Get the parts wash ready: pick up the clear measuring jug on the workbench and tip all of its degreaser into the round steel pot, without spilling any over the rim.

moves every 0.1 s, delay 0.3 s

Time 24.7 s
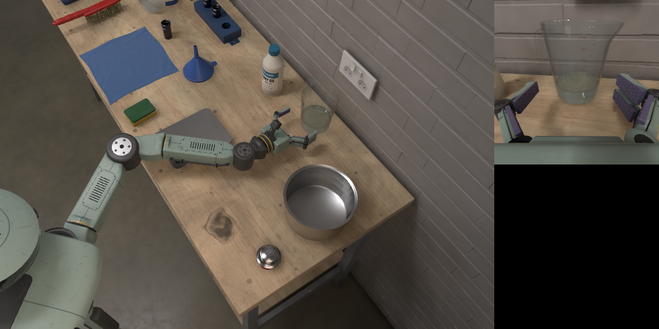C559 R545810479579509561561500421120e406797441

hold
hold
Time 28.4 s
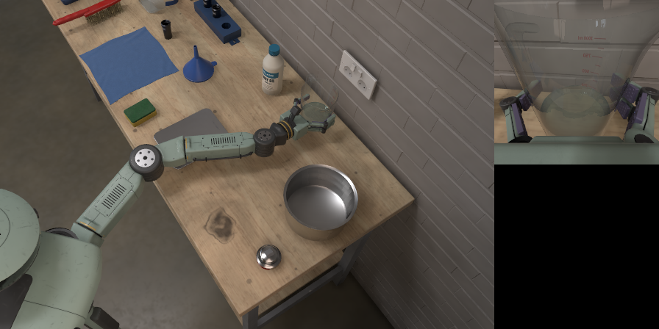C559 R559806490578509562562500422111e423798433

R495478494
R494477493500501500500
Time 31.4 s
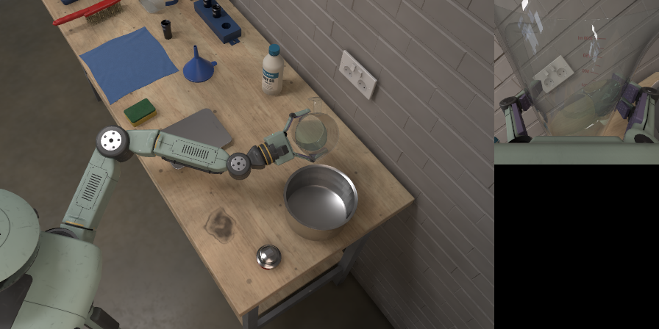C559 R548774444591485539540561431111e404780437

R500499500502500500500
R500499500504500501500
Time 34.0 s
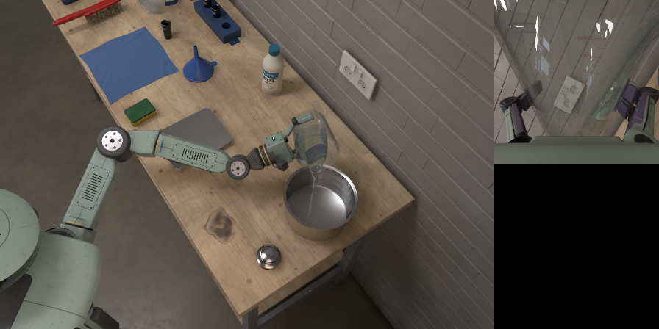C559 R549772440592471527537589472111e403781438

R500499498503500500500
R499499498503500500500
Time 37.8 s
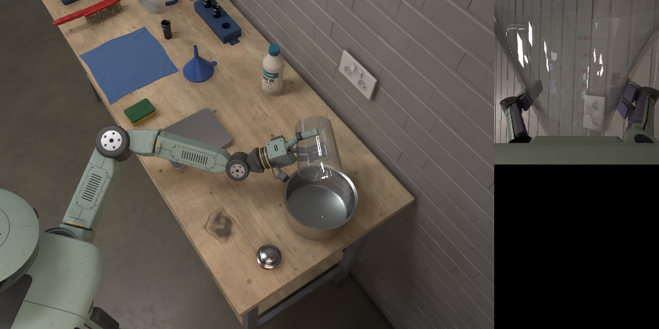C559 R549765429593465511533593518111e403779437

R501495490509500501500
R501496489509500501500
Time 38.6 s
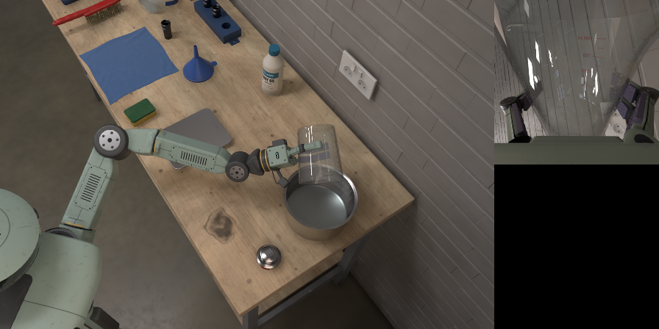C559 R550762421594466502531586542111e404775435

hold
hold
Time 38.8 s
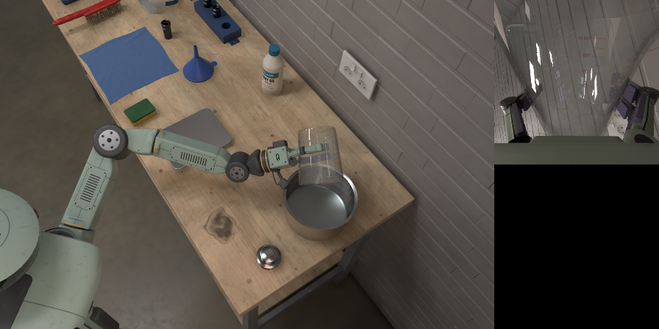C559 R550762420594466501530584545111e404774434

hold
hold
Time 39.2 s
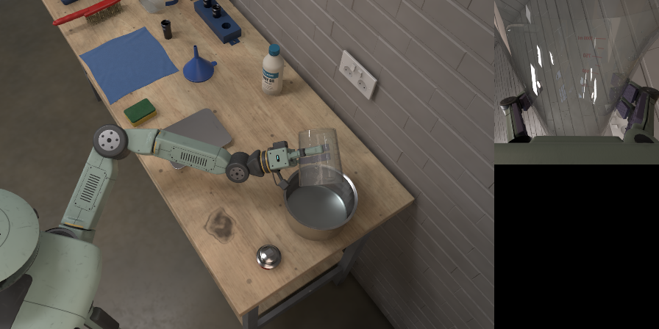C559 R550762419594466500530583547111e404773434

hold
hold
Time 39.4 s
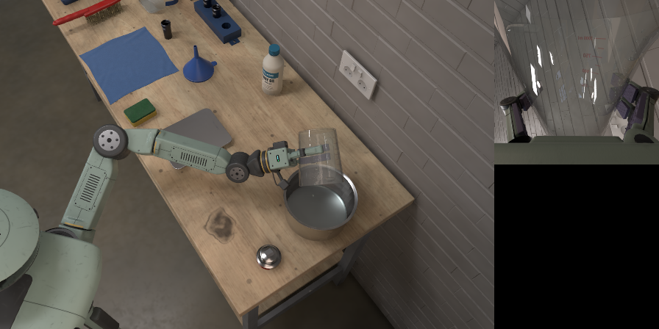C559 R550762419594466500530583547111e404773434

hold
hold
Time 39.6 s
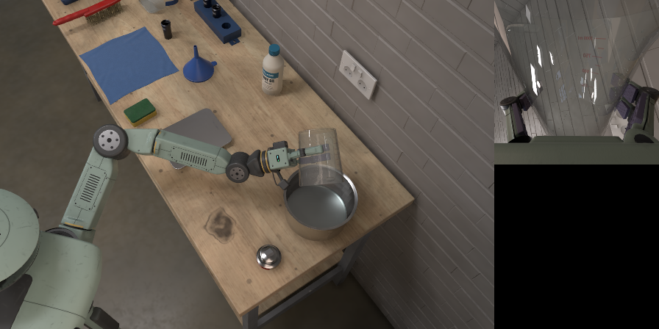C559 R550762419594466500530583547111e404773434

hold
hold
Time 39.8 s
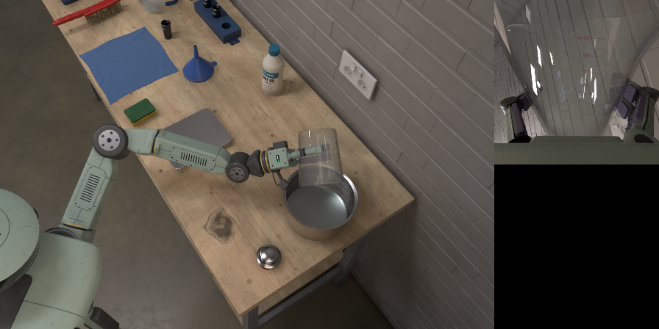C559 R550762419594466500530583547111e404773434

hold
hold
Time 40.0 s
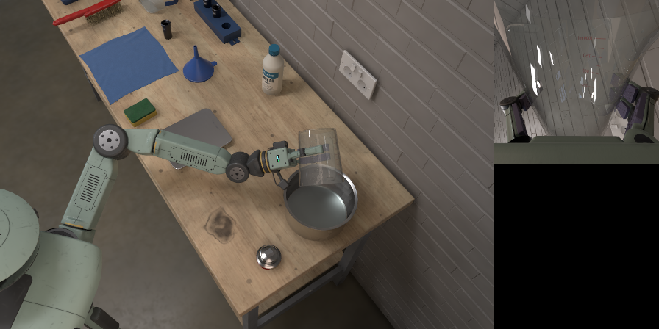C559 R550762419594466500530583547111e404773434

hold
hold
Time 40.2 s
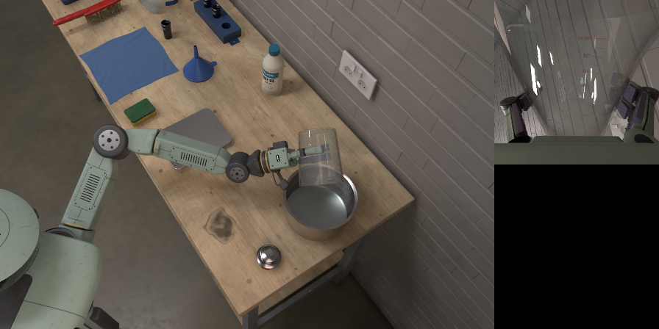C559 R550762419594466500530583547111e404773434

hold
hold
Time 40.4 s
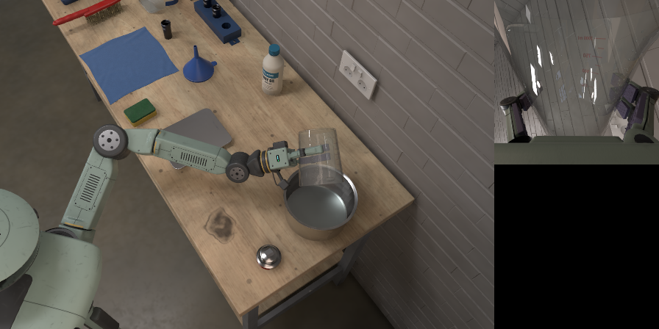C559 R550762419594466500530583547111e404773434

hold
hold
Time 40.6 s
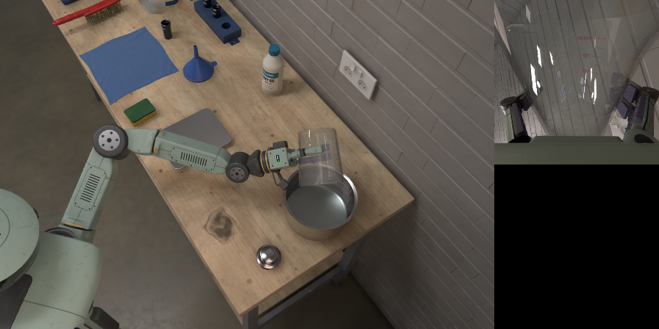C559 R550762419594466500530583547111e404773434

hold
hold
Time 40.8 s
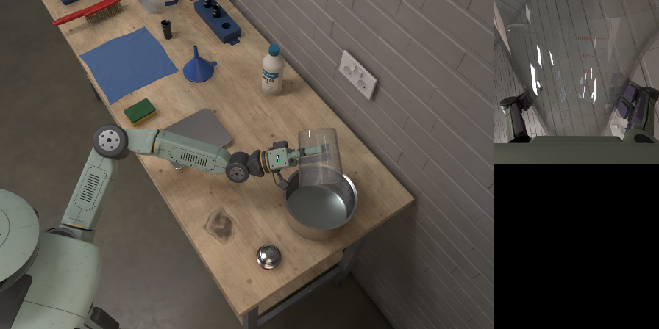C559 R550762419594466500530583547111e404773434

hold
R500500502498500500500
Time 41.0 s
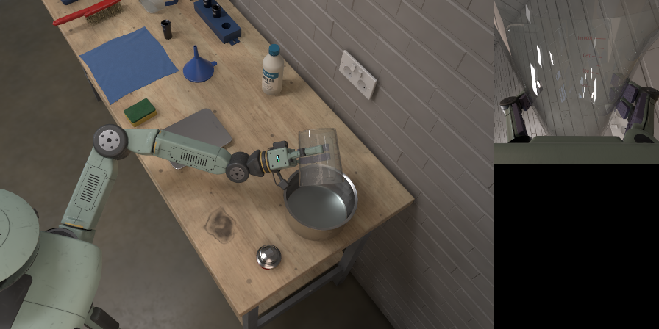C559 R550762419594466500530583547111e404773434

R499501505496500500500
R499502509492500500500
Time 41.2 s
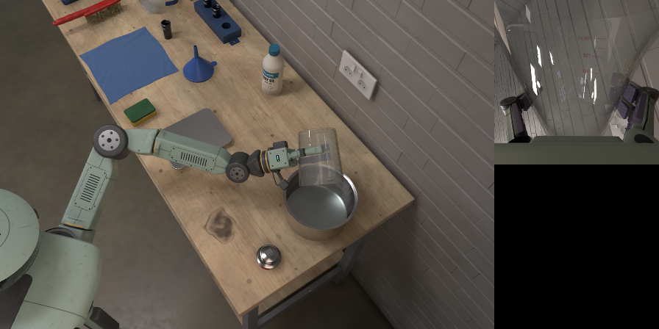C559 R550762419594466500530583547111e404773434

R499503513489500499500
R499504516486500499500
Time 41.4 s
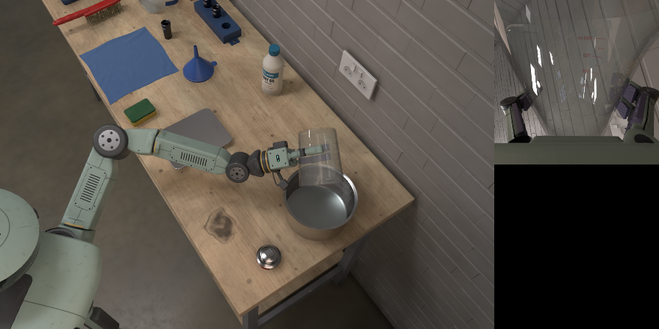C559 R550762419594466500530583546111e404773434

R498506518484500498500
R498508519482500498500
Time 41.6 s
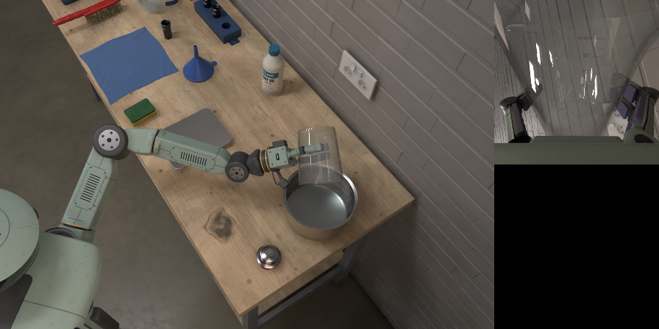C559 R550762421594466502530585542111e404774435

R499510520481500498500
R499510519481500499500
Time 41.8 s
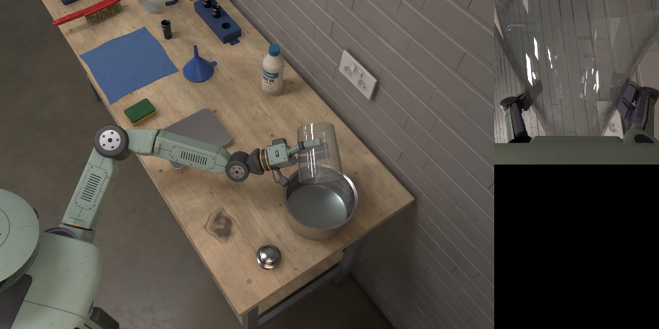C559 R550763424594465505531589534111e403777436

R498510518481500499500
R498508516481500499500
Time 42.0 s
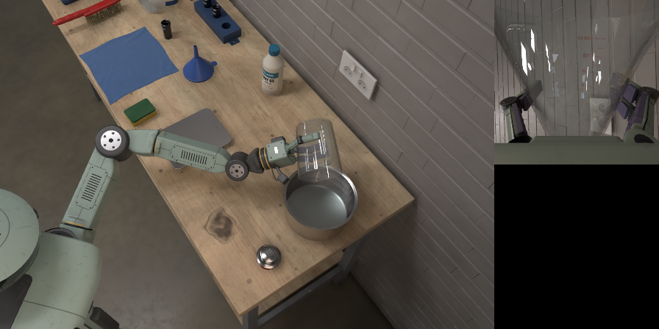C559 R549765428593465509532592522111e403780437

R498507514481500498500
R498506513480500498500
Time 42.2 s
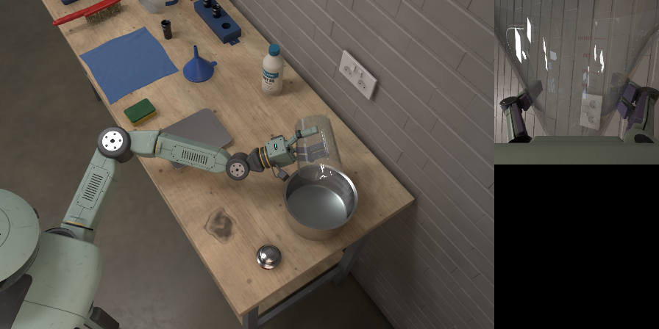C559 R549767432593465514534594509111e403783439

R499506512481500499500
R500505511481500499500
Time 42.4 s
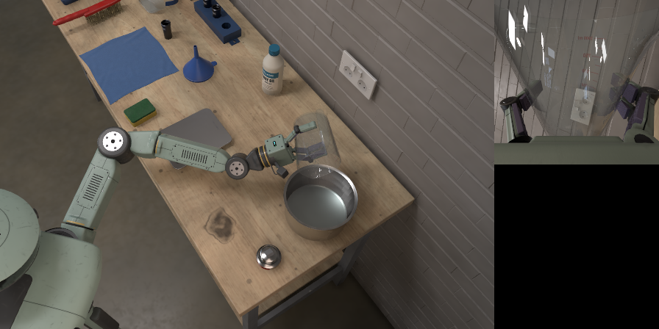C559 R549769435593467518534594497111e403786439

R500505509481499498500
R499505507481499498500
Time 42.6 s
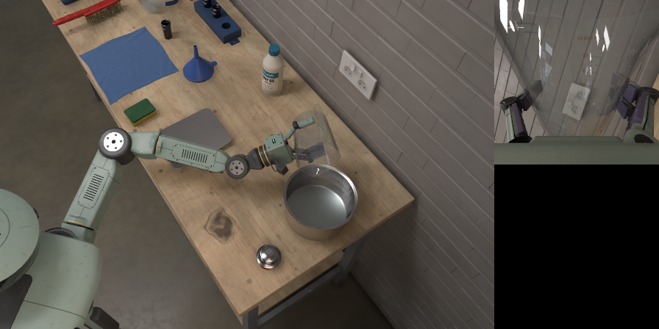C559 R548770438592468523536592483111e403788440

R499504505481500499500
R499502504480500499500
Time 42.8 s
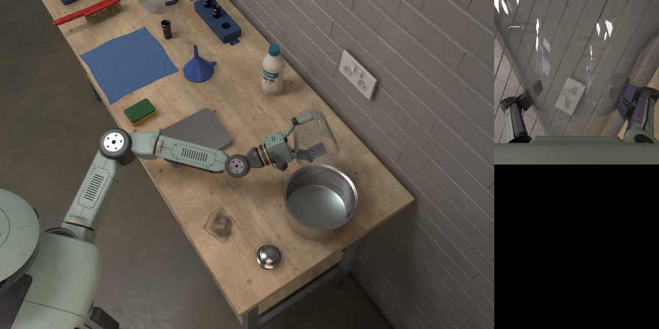C559 R548771440592471527536588471111e403789440

R500502503481500499500
R501501502481500499500
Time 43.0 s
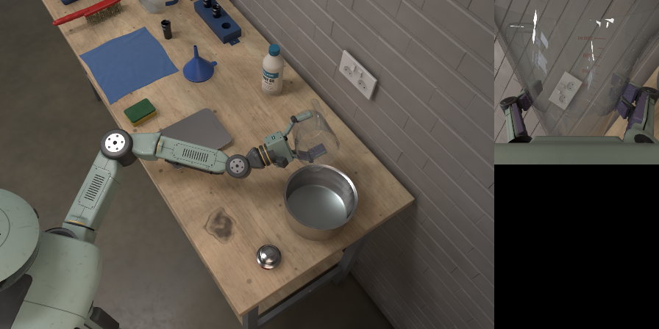C559 R548773442591474531538583459111e404790441

R500500503481500498500
R500499507481500498500
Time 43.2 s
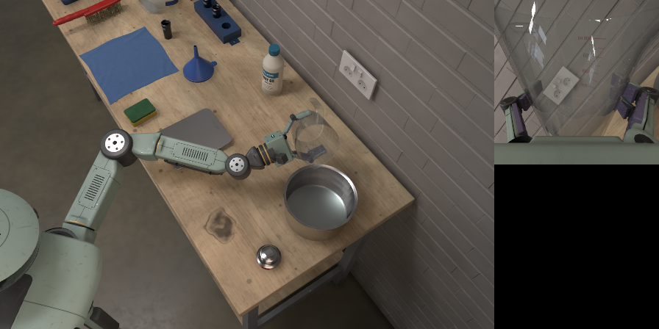C559 R548773443591477535539576448111e404790441

R500498514481499498500
R500498519482499499500
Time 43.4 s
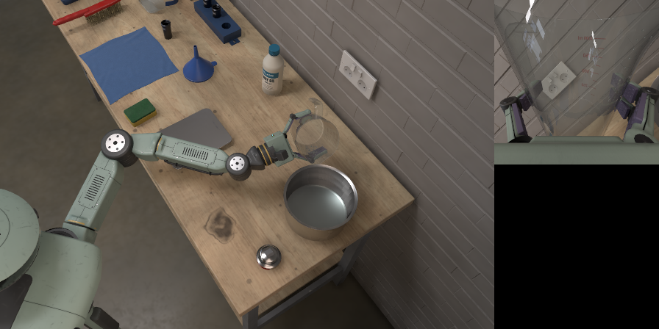C559 R548773443591482537539568438111e404790440

R499499520483499499500
R500500523484498499500
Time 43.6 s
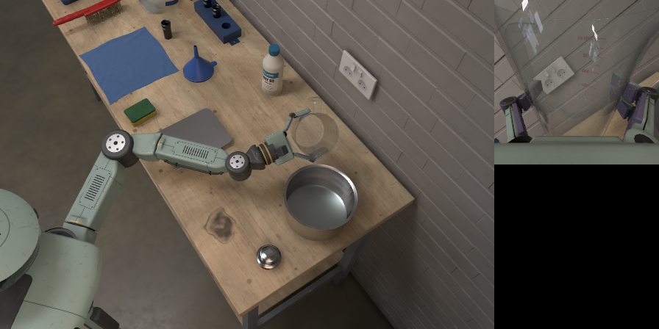C559 R548773444591485540540558429111e405791440

R501501524485497498500
R502502524487496498500
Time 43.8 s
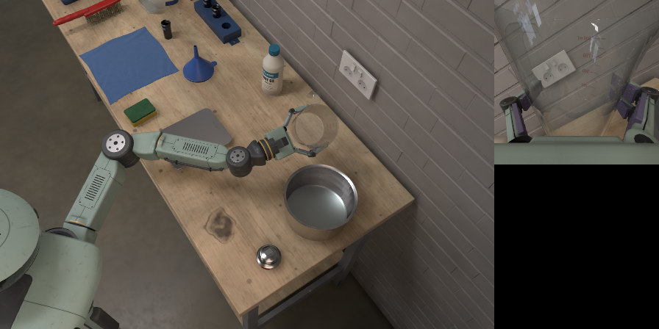C559 R548773448590490542541548423111e405791440

R502503524488496499500
R503504525488496499500
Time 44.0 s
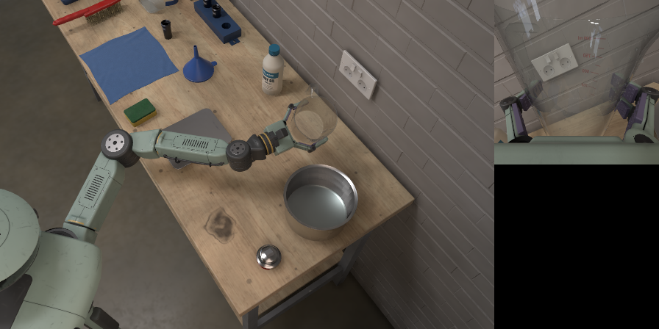C559 R548773453590494544543538418111e405790440

R503505525489496498500
R504507524491496498500
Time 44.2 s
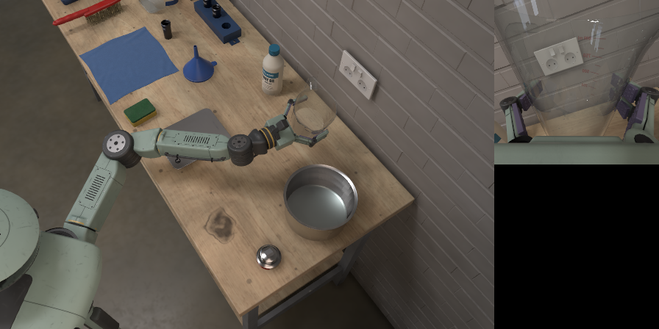C559 R549773458588497547545529416111e406791440

R505509524492496498500
R506511523492496499500
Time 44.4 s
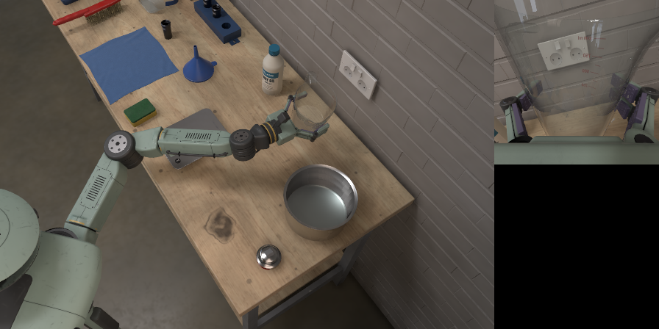C559 R549774463587501549548522415111e407791439

R506513523493496499500
R507514519494496499500
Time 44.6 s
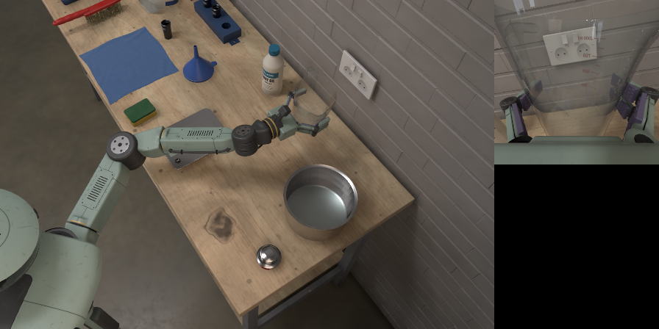C559 R550776468586503551550515415111e409792439

R506516519495495498500
R507518517496496499500
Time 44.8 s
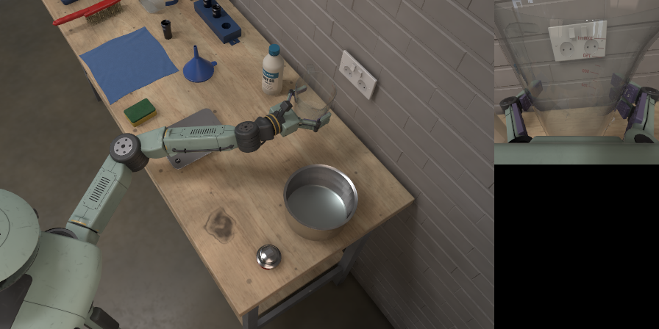C559 R551778473584505554553509416111e411794438

R506519516498496499500
R506519513499497499500
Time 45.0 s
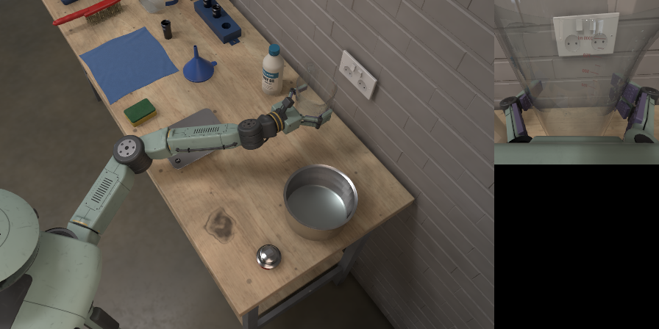C559 R553781477583507556555505417111e413795437

R506520512499497500500
R506521511499497500500
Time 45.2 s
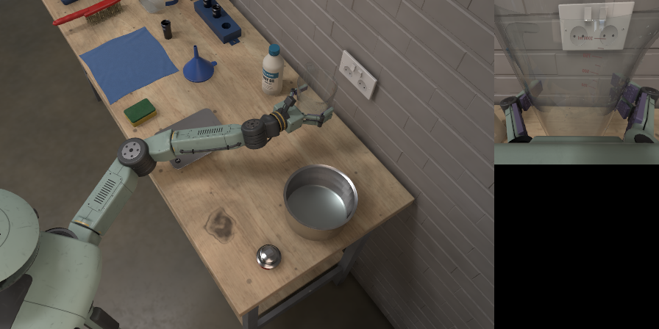C559 R554785481581508558558502419111e416798437

R506522509
R506523508
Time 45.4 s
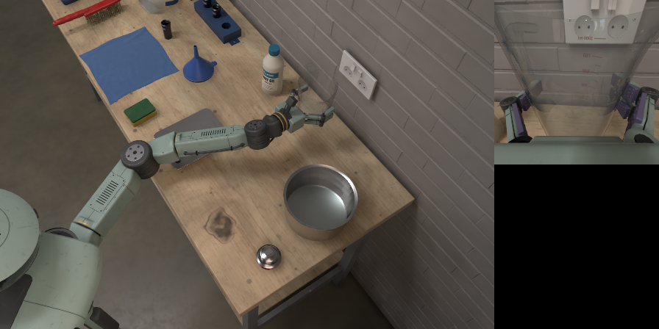C559 R555789484580508560560501420111e418800436

R506521507500499500500
R505519504
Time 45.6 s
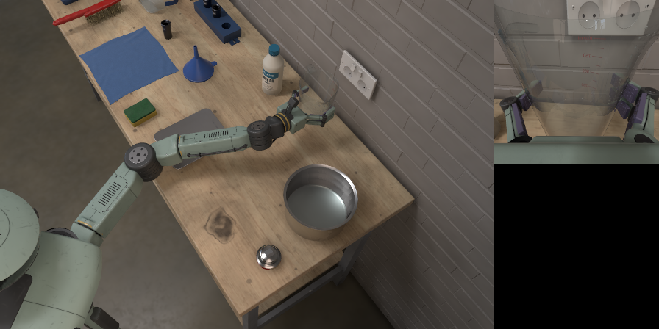C559 R557793486579509561561500421111e420802435

R503519504
R502518504
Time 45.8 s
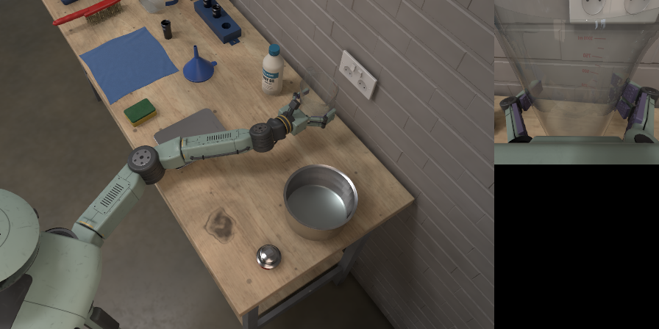C559 R558798488578509562562500422111e422805434

R502515502
R502513501
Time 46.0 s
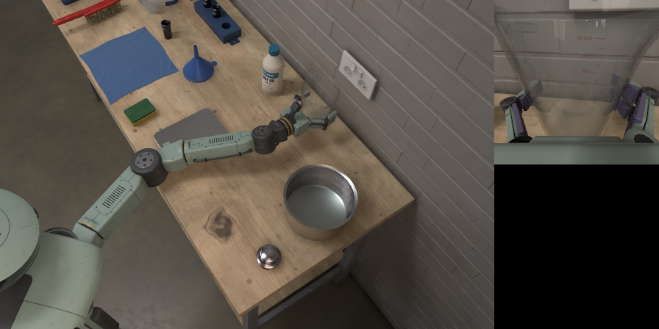C559 R559802489578509562562500422111e423808433

R501511501
R501507501
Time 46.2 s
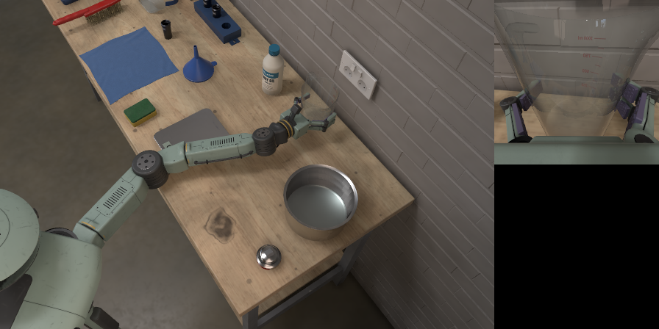C559 R559806490578509562563500422111e424810433

R501508500
hold
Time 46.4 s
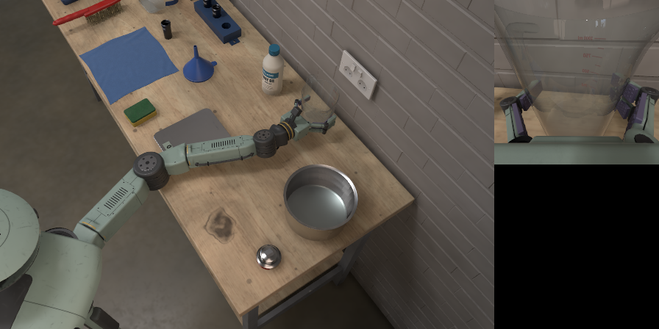C559 R560809490578509562563500422111e424812433

hold
hold
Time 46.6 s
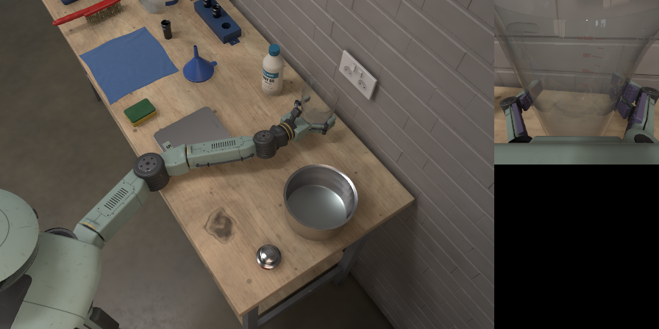C559 R560809490578508562563500422111e424812433

hold
Re499499500
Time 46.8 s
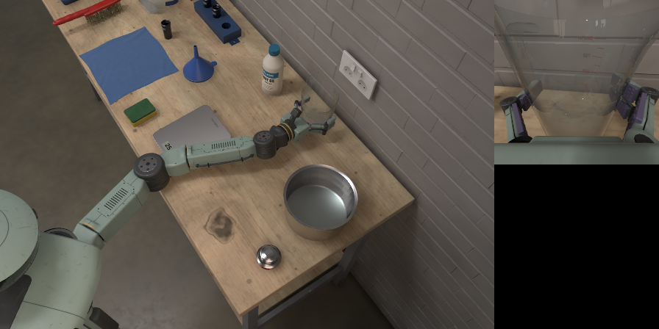C559 R560809490578508562563500422111e424812432

Re499490501
hold
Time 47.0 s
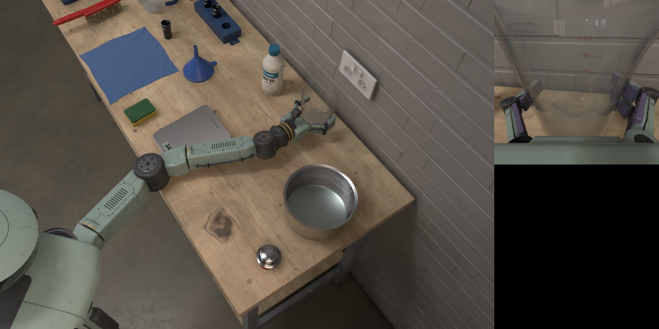C559 R560809490578508562563500422111e424812432

hold
hold
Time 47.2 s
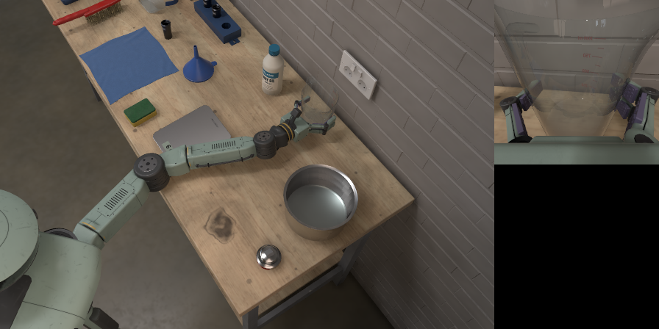C559 R560810490578508562562500422111e424812432

Re501469498
hold
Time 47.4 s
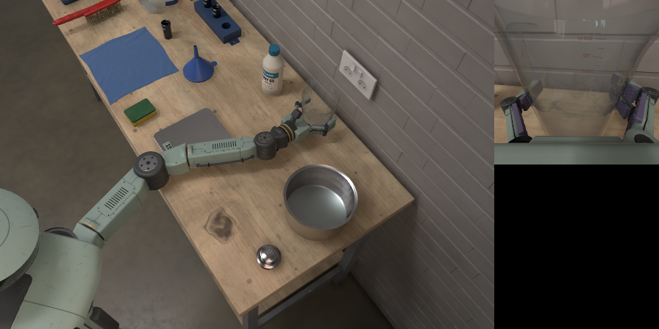C559 R560811490578508562562500422111e424810433

hold
hold
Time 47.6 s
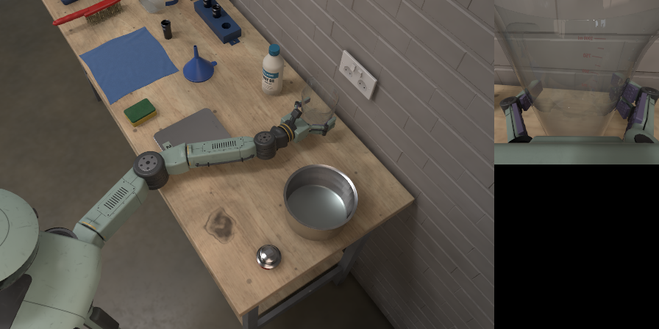C559 R560811490578508562562500422111e424810433

R500500501
hold
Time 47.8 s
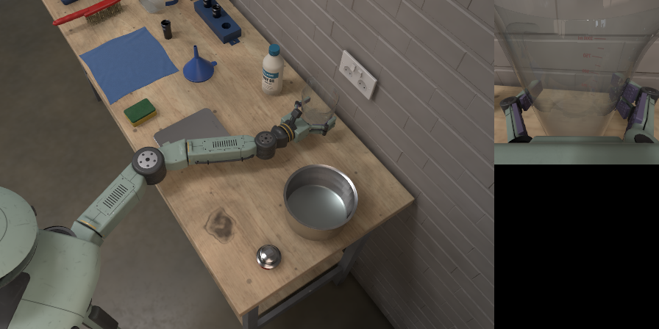C559 R560810491578508562563500422111e424802432

R500500501500500500514
R500500500
